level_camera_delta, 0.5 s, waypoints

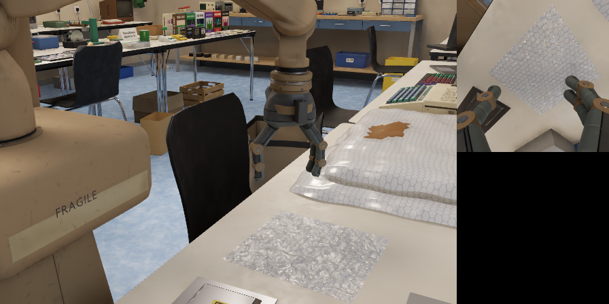R 90 259 676, 0 100 0, 95 0 30, 76, tips 0 -46 122, 10 44 123, -10 44 123. Camera 1122, 0 32 95, 100 0 0

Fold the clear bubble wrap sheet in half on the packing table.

R500613500500500500499t500501499i500500500m500500500
